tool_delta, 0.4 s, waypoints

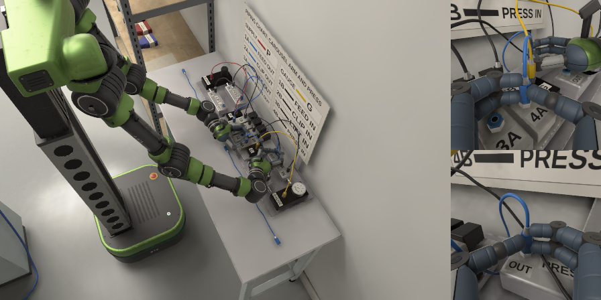R 229 1237 796, 70 9 71, 71 -12 -69, 4, tips 0 -9 126, 12 12 130, -12 12 131. L 102 1237 847, 94 8 -33, -34 11 -93, 3, tips 0 9 126, 12 -12 131, -12 -11 131. Base. Camera 2105, 0 84 54, 100 0 0

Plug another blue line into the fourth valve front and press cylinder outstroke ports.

R501500499500500500501t500494502i500502499m500503498 L501500500500500500501t500506502i500497498m500498498 B500500500
